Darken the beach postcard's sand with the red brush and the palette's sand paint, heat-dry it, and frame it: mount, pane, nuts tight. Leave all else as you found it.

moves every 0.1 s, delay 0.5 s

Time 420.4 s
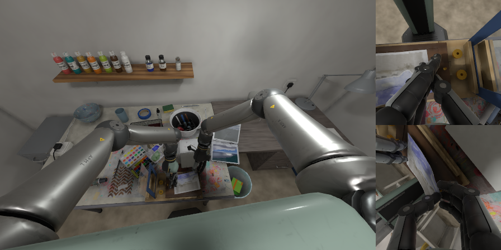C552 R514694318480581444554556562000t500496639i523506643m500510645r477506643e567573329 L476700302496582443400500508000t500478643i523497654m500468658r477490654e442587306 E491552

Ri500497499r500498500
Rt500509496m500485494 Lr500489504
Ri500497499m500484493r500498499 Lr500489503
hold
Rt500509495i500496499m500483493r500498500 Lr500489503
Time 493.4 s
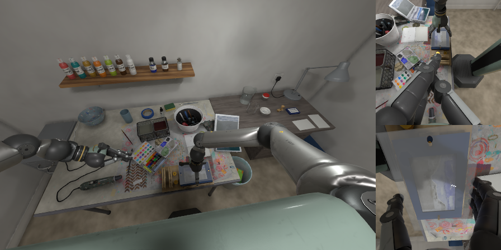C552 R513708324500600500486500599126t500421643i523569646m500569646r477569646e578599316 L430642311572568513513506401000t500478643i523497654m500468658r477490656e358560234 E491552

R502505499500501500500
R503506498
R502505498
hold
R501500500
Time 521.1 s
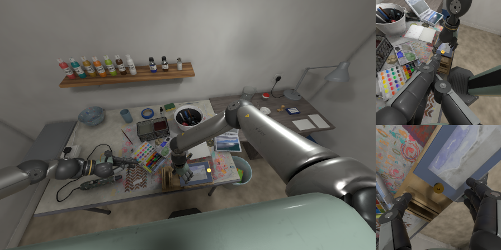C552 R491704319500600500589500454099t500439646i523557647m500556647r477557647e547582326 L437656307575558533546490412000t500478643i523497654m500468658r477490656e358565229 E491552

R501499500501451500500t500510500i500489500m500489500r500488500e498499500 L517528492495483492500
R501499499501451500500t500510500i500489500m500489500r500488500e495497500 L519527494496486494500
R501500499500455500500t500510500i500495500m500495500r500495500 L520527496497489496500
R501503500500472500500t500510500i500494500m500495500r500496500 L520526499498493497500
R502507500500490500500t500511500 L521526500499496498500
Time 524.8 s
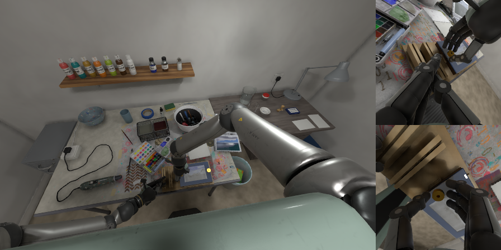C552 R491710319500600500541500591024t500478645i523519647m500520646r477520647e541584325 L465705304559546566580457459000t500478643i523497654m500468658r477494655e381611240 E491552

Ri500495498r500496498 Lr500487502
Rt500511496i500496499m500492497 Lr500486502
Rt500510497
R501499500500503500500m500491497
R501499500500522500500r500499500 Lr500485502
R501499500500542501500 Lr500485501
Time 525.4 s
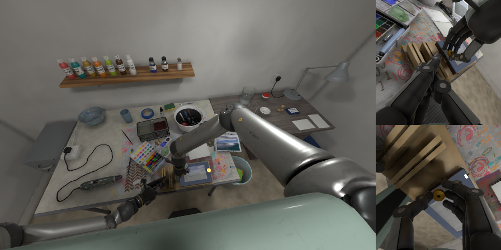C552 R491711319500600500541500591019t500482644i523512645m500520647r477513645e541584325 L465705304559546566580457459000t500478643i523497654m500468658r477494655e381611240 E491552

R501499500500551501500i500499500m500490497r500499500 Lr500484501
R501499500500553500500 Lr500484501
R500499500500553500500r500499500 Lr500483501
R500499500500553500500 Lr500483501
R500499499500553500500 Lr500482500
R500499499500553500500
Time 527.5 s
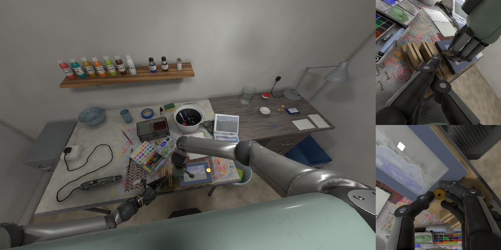C552 R491711319500600499431500428018t500483645i523510645m500519647r477511645e560616306 L465705304559546566580457459000t500478643i523497654m500468658r477491654e380611241 E491552

R498498500501552500500
R498499500501552500500t500508497m500493498 Lr500485503
R497499499500553501500t500509497i500499500e495511483
R496498499500553501500 Lr500484502
R496498500501550501500 Lr500481502
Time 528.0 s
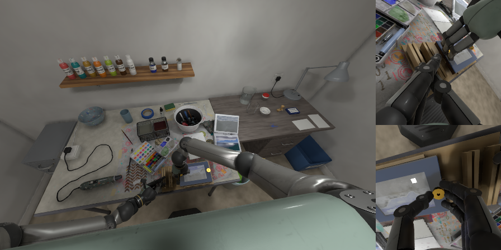C552 R491711320500600499400500510019t500482645i523511645m500518647r477512645e560622298 L465705304559546566580457459000t500478643i523497654m500468658r477492655e380611241 E491552

R496499500501530501500t500509497m500496499 Lr500483502
R495498501501510501500 Lr500484502
Rt500508497i500501500 Lr500483502
R495498501500500501500
hold
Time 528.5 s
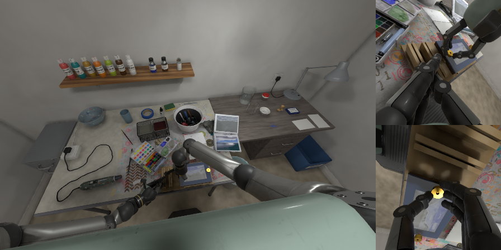C551 R492711319500600500461501592018t500481645i523511646m500516646r477512645e558630286 L465705304559546566580457459000t500478643i523497654m500468658r477492656e380611241 E491552

Rt500509497 Lr500482502
Rt500507498i500499500m500497499
Rt500502499i500499500m500499500 Lr500481502
Rt500499500i500501500m500501500
Rr500501500
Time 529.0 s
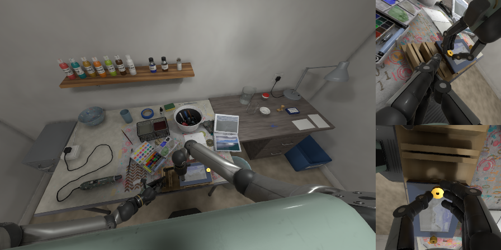C551 R492711319500600499470501595018t500481645i523512646m500516646r477512645e558630285 L465705304559546566580457459000t500478643i523497654m500468658r477492656e380611241 E491552

Ri500502500m500501500r500502500
Rt500500499i500502500m500501500r500502500 Lr500480501
Rt500498499i500504500m500503500r500504500 Lr500480501
R498499501t500495499i500509501m500507500r500508501 Lr500480501
Rt500493499i500511501m500508500r500510501 Lr500479501
Rt500494499i500509501m500505500r500509501 Lr500479501
Rt500497499i500506500 Lr500479500
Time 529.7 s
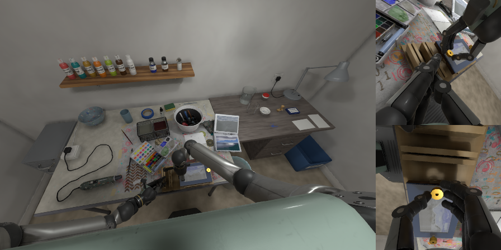C552 R491711319500600499470501595022t500478646i523513646m500518647r477513645e558630285 L465705304559546566580457459000t500478643i523497654m500468658r477492656e380611241 E491552

Rt500501500m500501500
R501499499500496500500
R501499499501478500500 Lr500475501
R500499499501458500500r500501500 Lr500482502
R500500499500449500500 Lr500484503
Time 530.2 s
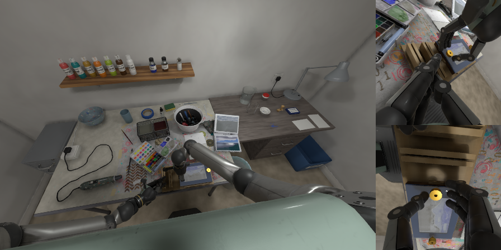C552 R491711320500600500470500595037t500471645i523524647m500525647r477524646e558630285 L465705304559546566580457459000t500478643i523497654m500468658r477492656e381611241 E491552

R501500499500447499500 Lr500485504
R501500499500446499500
R500499499500446500500 Lr500485504
R501500500500447500500 Lr500485504
R501500499500447500500 Lr500485504
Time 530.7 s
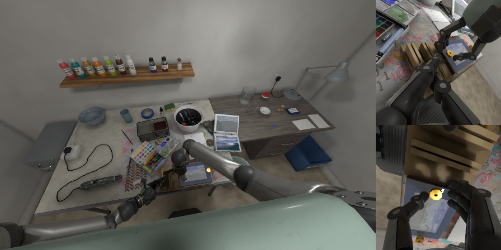C552 R490710320500600501433499574036t500472645i523526646m500526647r477526646e559627291 L465705304559546566580457459000t500478643i523497654m500468658r477488652e380611241 E491552

R501499499500448500500 Lr500485504
R501499499500447500500
R501499500500446500500 Lr500485503
R500500500500446500500 Lr500485503
R501500499500447500500 Lr500483503
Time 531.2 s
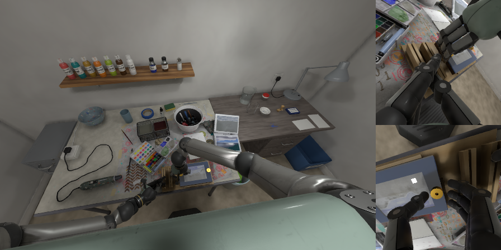C552 R491711320500600501401500483036t500472645i523526646m500526647r477526646e560619301 L465705304559546566580457459000t500478643i523497654m500468658r477490654e381611241 E491552

R501499499500447500500
R501499499500447500500 Lr500484503
R501499499500448500500
R501500499500447500500 Lr500485503
R500500499500447500500
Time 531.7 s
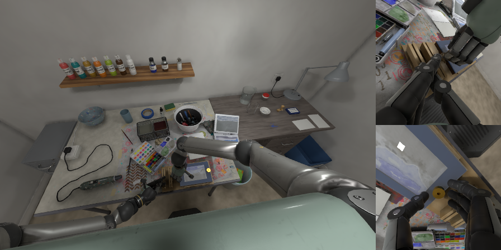C552 R491711320500600500461500408036t500472645i523526646m500526647r477526646e559612309 L465705304559546566580457459000t500478643i523497654m500468658r477491655e380611241 E491552

R501499499500447500500 Lr500483502
R501499500500448500500
R501499499500447500500 Lr500481502
R501500499500450500500 Lr500482502
R501500500500469501500
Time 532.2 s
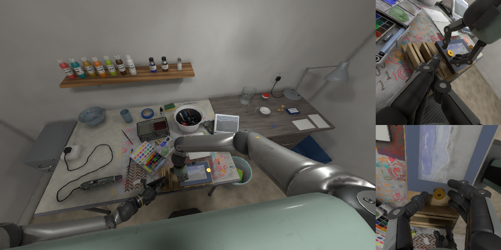C552 R491711319500600500556500417036t500472645i523526646m500526647r477526646e556603316 L465704304559546566580457459000t500478643i523497654m500468658r477492656e380611241 E491552

R501499499500489501500
Lr500481502
R501499500
hold
Lr500480502
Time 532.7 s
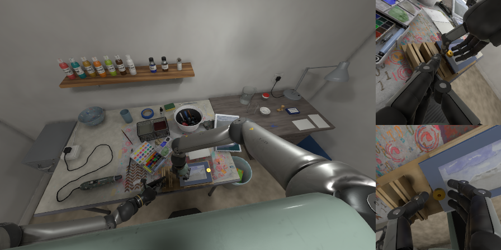C552 R491711319500600500600500490036t500472645i523526646m500526647r477526646e551596320 L465704304559546566580457459000t500478643i523497654m500468658r477492656e381611241 E491552

Rt500503500i500497500m500496500r500497500
Rt500507500i500494500m500493500r500493500
Rt500510500i500490500m500490500r500490500
Rt500505500i500496500m500495500r500495500 Lr500479501
Rt500505500i500495500m500499500r500495500 Lr500479501
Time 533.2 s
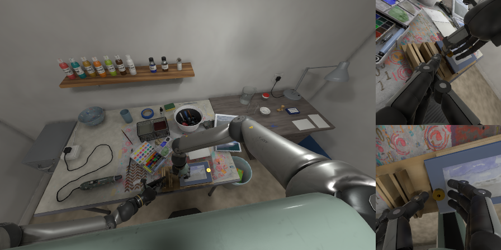C552 R491711320500600500600500500036t500472645i523526646m500526647r477526646e552595321 L465704304559546566580457459000t500478643i523497654m500468658r477492656e381611241 E491552

Rt500501500i500500499m500498499r500499500 Lr500479501
Rt500504499i500498500m500496499r500498500 Lr500478501
Rt500507497i500498499m500494498r500498499 Lr500478501
Ri500497499 Lr500478500
Rt500507497i500497499m500492498r500497499 Lr500479500
R501499499500512500500t500507498 Lr500477500
R501499500500534500500 Lr500475501
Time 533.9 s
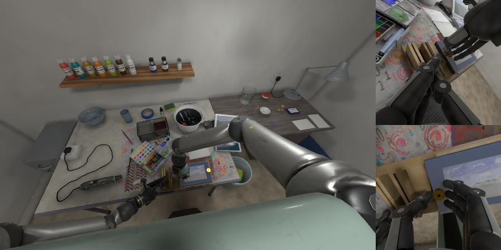C552 R491711320500600500600500500022t500480645i523517646m500520647r477517647e552595321 L465704304559546566580457459000t500478643i523497654m500468658r477492656e381611241 E491552

R501500500500549500500t500506498 Lr500483502
R501500499500553500500t500506498i500499500m500491498r500499500 Lr500484503
R500500499500554500500t500507498i500498500r500498500
R500500499500554500500t500508497m500490497r500498499 Lr500486504
R500499500500555500500
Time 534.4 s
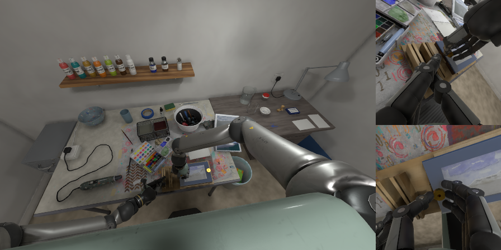C552 R491710319500600500599500485019t500483644i523514645m500520647r477514645e552596320 L465705304559546566580457459000t500478643i523497654m500468658r477489653e381611240 E491552

R500499500500555500500t500509497i500498499m500488496r500498499e505513490 Lr500486504
R499499499500554500500 Lr500486504
R499499499500554501500
R499499500500555501500i500499500 Lr500486504
R499499500500555500500
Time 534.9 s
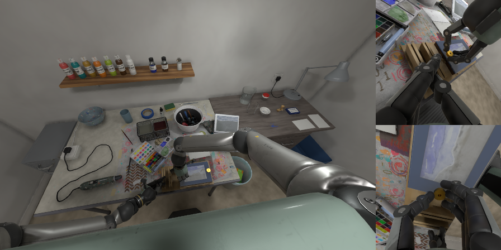C552 R491711319500600500531500405019t500484644i523512645m500520647r477511645e557607313 L465705304559546566580457459000t500478643i523497654m500468658r477489653e381611240 E491552

R498499500500555500500 Lr500486503
R498499500500554501500 Lr500485502
R498499500500554501500
R498499500500555500500
R497499501501554500500
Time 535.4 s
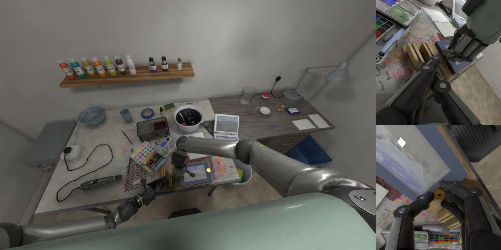C552 R491711320500600500443500418018t500484644i523511644m500520647r477510644e560613308 L465704304559546566580457459000t500478643i523497654m500468658r477491655e380610241 E491552

R497499501501554501500 Lr500486503
R497499501501555501500 Lr500487503
R497499502500555501500t500511496m500491497
R497499502500555501500 Lr500485502
R497498502501554500500
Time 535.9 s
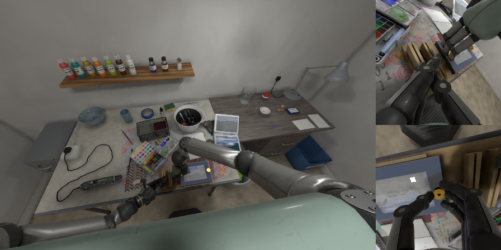C552 R491711319501600500401501515018t500483644i523511644m500519647r477510644e560622298 L465704304559546566580457459000t500478643i523497654m500468658r477491655e380610241 E491552

R498498503501542500500 Lr500484502
R498499503501521501500e498502494
Lr500485502
Lr500483502
hold
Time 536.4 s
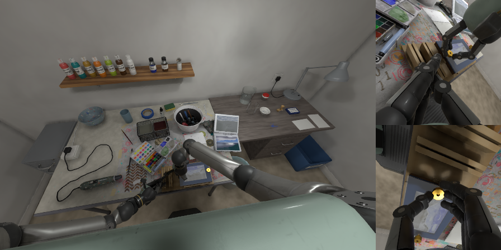C551 R491711319500600499461501592018t500482645i523510644m500517647r477510644e558630285 L465704304559546566580457459000t500478643i523497654m500468658r477491656e380611241 E491552

Rt500506498m500496499
Rt500501500m500500501
Rt500499500i500501500m500501500r500501500 Lr500482502
hold
Rt500501499i500502500m500502499r500502500
Rt500501499i500502500m500502500r500502500 Lr500482501
Rt500498499i500506500m500505500r500506500
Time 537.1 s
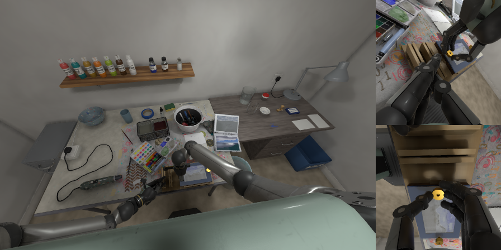C551 R491711319500600499479501598018t500481645i523510644m500517647r477510644e558631284 L465705304559546566580457459000t500478643i523497654m500468658r477491656e380611241 E491552

Rt500494499i500511501m500507500r500512501 Lr500481501
Rt500493499i500511502r500511502 Lr500482501
R500499500500500500500t500494500i500509502r500508502 Lr500480501
Rt500499500r500505501 Lr500480501
Lr500480500
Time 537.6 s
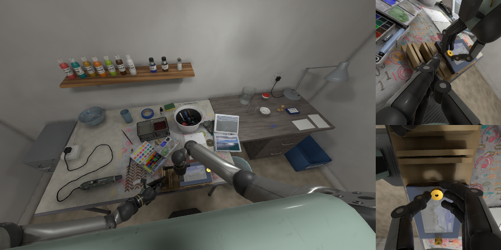C551 R491711320500600500479500598025t500477645i523512644m500519647r477512644e558631284 L465704304559546566580457459000t500478643i523497654m500468658r477492656e380611241 E491552

R500499499500488500500 Lr500479500
R500499499500467500500 Lr500477500
R501500500501453500500 Lr500482500
R501500499500449500500 Lr500483502
R500499499500447500500
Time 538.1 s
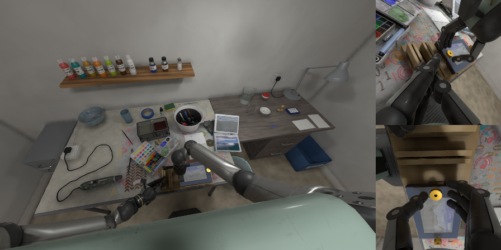C552 R491711320500600500479500598037t500471645i523525646m500526647r477525646e558631284 L465705304559546566580457459000t500478643i523497654m500468658r477492656e381611241 E491552

R500499499500447500500 L498503498r500485504
R501500499500448500500
R501500499500448500500 Lr500486504
R501499499500448500500
R500499499500448500500 Lr500486504
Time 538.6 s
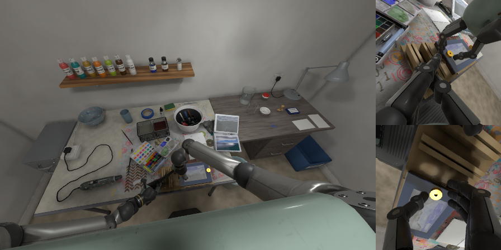C552 R490711319500600500427500568037t500472645i523525647m500526647r477526646e559627291 L465705304559546566580457459000t500478643i523497654m500468658r477488652e381611241 E491552

R501500499500448500500
R501500499500448500500 Lr500486504
R501499500500448500500
R501499500500448500500 Lr500486503
R500499499500448500500 Lr500488503
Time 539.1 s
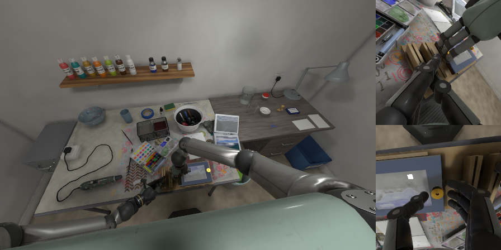C552 R491711319500600500406500467037t500472645i523525647m500526647r477526646e560618303 L465705304559546566580457459000t500478643i523497654m500468658r477489653e381611241 E491552

R501500499500448500500 Lr500486503
R501500499500448500500 Lr500487503
R501499499500448500500 Lr500484503
R500499499500448500500
R501500499500447500500 Lr500483502
